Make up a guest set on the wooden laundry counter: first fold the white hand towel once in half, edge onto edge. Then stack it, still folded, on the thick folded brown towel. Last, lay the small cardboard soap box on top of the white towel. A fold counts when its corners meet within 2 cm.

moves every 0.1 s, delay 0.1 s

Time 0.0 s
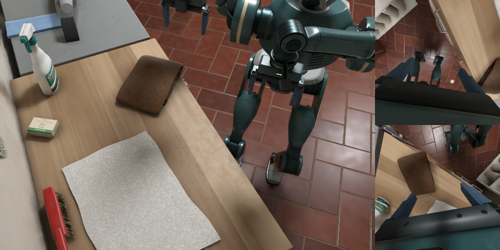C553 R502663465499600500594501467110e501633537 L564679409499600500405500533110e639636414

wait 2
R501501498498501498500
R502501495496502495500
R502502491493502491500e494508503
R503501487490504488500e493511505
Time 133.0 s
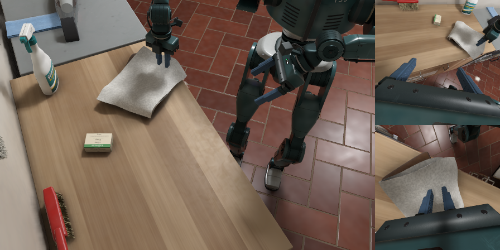C553 R482718484500600500588500453022e491634553 L551669410429571501502500600101e664622399

R498508503
R500507500
R500506500
hold
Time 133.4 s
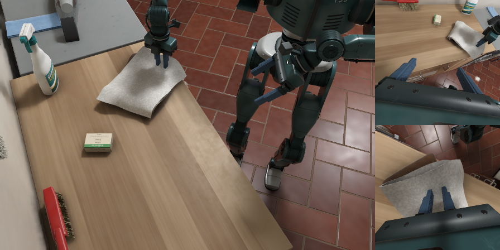C553 R480721486500600500589500454022e491634553 L551669410429571501502500600101e664622399

R500501500
hold
hold
hold
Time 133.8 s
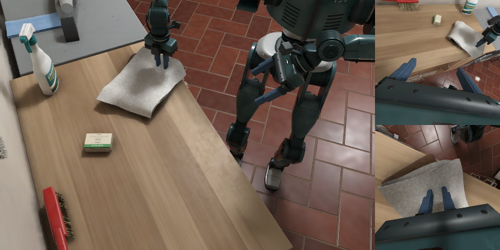C553 R481722486500600500589500454022e491634553 L551669410429571501502500600101e664622399

hold
R499501503500498500500
R498501506500496500500
R498501509500496500500
R498500510500496500500
R498500509500496500500
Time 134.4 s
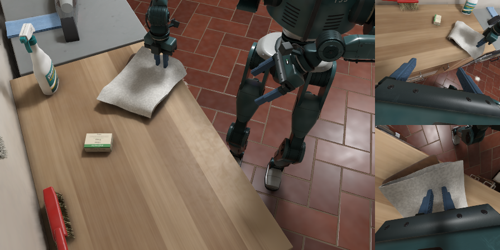C553 R480722488500600500591500458022e492633554 L551669410429571501502500600101e664622399

R498501508500496500500
R499501505
hold
hold
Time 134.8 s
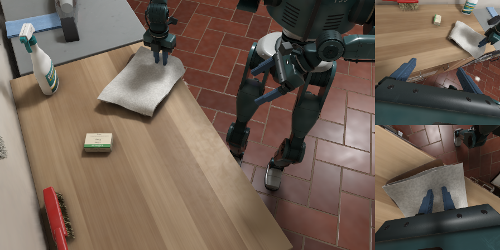C553 R479722491500600500593500463022e494631556 L551669410429571501502500600101e664622399

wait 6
R501501504
R502501507500499500500
R503500509500498500500
R504500509501498500500
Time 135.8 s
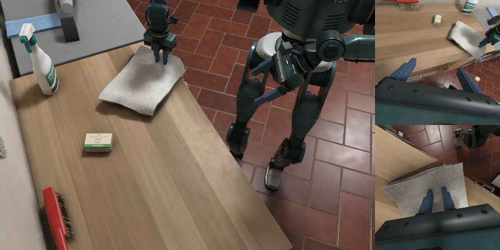C553 R480722492500600499593500463022e495631557 L551669410429571501502500600101e664622399

R504501509501498500500
R503501508500498500500
R503501508500498500500
R503501508
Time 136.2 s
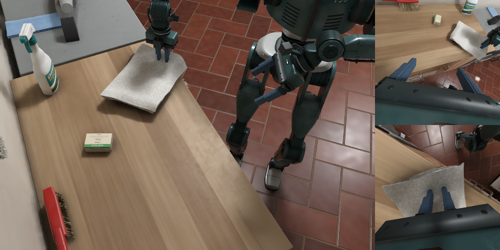C553 R481722496500600500594500466022e497629559 L551669410429571501502500600101e664622399

hold
hold
hold
hold
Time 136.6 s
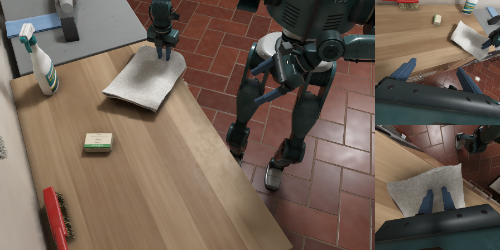C553 R482722498500600500594500467022e498628560 L551669410429571501502500600101e664622399

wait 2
R500499501
R500494501500499500504
R500488501500499500514
R501485505500499499500e510498509
R503486511499498497517
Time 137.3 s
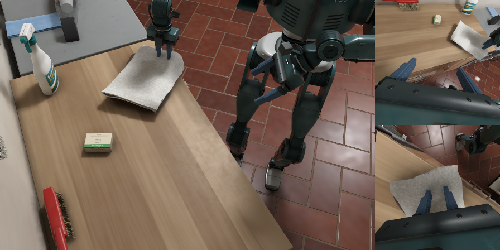C553 R482720498500600500595500468035e500627561 L551669410429571501502500600101e664622399

R506491521498495495500
R507496528498493494523
R508498532498492493500
R508499532498492492521
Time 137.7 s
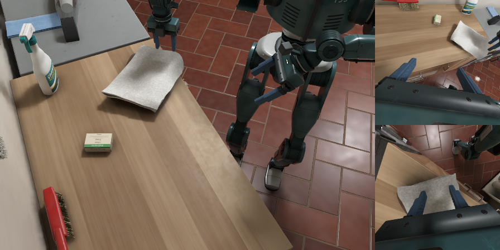C553 R484716505505600499596495472056e508624567 L551669410429571501502500600101e664622399

R508503529498493493500
R507509526499493493516
R507515522499493493500
R506518518499494494510e500508503
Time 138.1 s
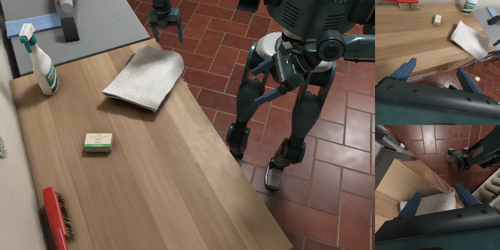C553 R487717519517599497597483485090e515622572 L551669410429570501502500600101e664622399

R505517515500495495500e498508502
R504514512500496496500
R502508507500497497500
hold
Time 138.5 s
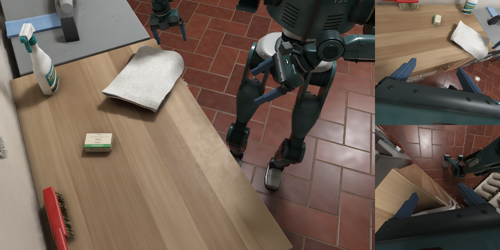C553 R489723525524597498597476492100e515625573 L551669410429571501502500600101e664622399

hold
hold
R499498500
R493490500501501498500
R486479499501501496500
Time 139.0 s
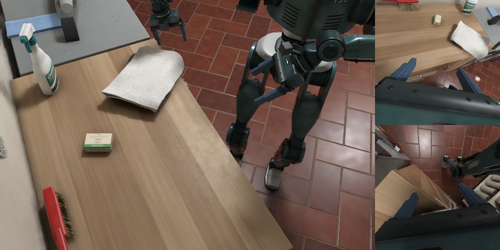C553 R490724526526597498596474494100e515626572 L551669410429571501502500600101e664622399

R483470495500500494500e493493493
R486472494499499494500e493493493
R492484495498499496500e495497496
R498495498
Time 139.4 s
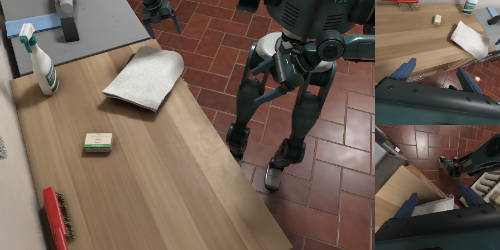C553 R484714525533594498594467493100e512623570 L551669410429570501502500600101e664622399

hold
hold
hold
R499500500
R499500499501502500500
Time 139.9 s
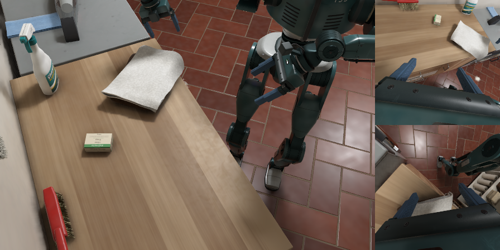C553 R483712524534594497594466494100e512623570 L551669410429571501502500600101e664622399

R497501497503504501500
R495501495504506501500e495503498
R493501493504509501500e494506498
R492502491505512502500e492506496
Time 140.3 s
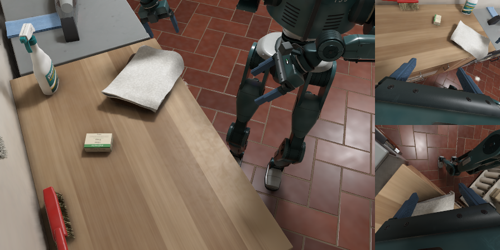C553 R482713523533594499594467488100e511624569 L551669410429571501502500600101e664622399

R491502489507514503500e490505494
R489502487508517503500e488506493
R487502485508519504500e487507492
R486502483508521504500e486508491
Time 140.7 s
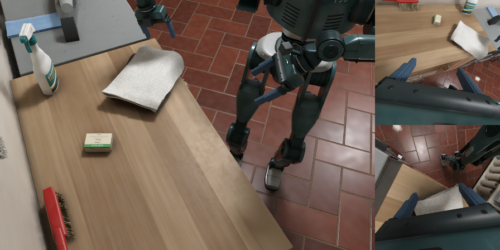C553 R478713518530596501590473466100e507626567 L551669410429571501502500600101e664622399

R486502481508522505500e486509491
R486502478508524506500e485508489
R485501477507525506500e485510489
R485501476506527506500e486510489
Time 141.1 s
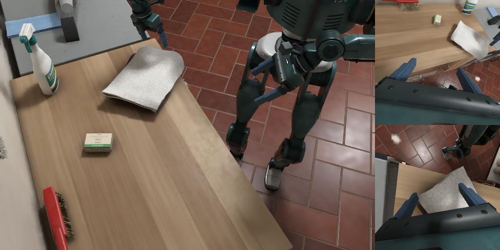C553 R472714510523597504576484437100e501630563 L551669410429571501502500600101e664622399

R485500475506527507500e486509488
R487500474505527507500e486510487
R488499474504527507500e487509487
R488499474502527506500e488508487
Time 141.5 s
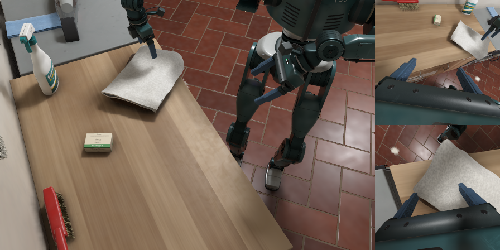C553 R466714500515599505547497412100e495634558 L551669410429571501502500600101e664622399

R489498475501526506500e489508487
R490498475501524506500
R492498477501522505500
R493498479500520504500
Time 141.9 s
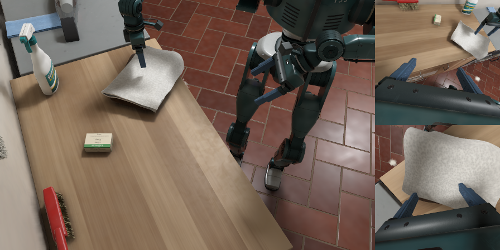C553 R461714489507600503511502401100e490637552 L551669410429571501502500600101e664622399

R494498482499518504500
R495498485499515503500
R497498488499512503500
R498498490499509502500
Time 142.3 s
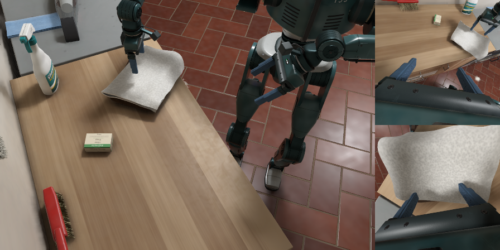C553 R459713481502600501485502401100e487639547 L551669410429571501502500600101e664622399

R499499494499505501500
hold
hold
R499502500
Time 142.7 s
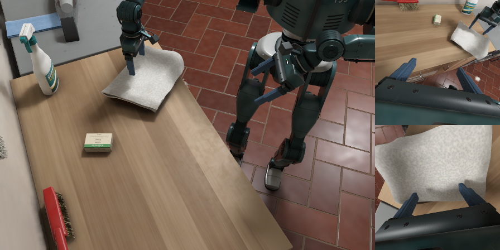C553 R458712478500600500476500403100e486640546 L551669410429571501502500600101e664622399

R500511500
R500520500
R500521500
R500516500
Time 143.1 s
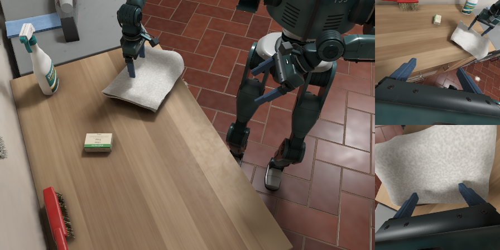C553 R458717478500600500476500403100e485640545 L551669410429571501502500600101e664622399

R500511500
R500507500
R500504500500501500500
hold
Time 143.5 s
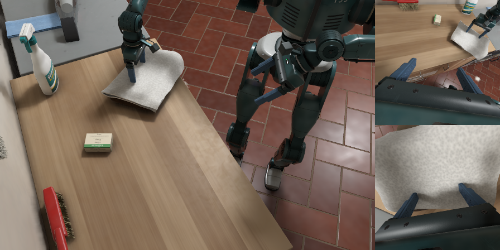C553 R458722478500600500476500403100e484641544 L551669410429571501502500600101e664622399

hold
R498501502500499500500
R496501503
R494501505
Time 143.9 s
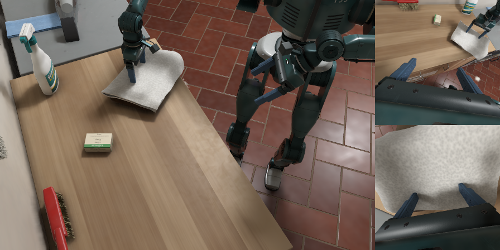C553 R458722478500600500476500403100e484641544 L551669410429571501502500600101e664622399

R493501505500499500500
R494501505
R494500504
R496500503500499501500
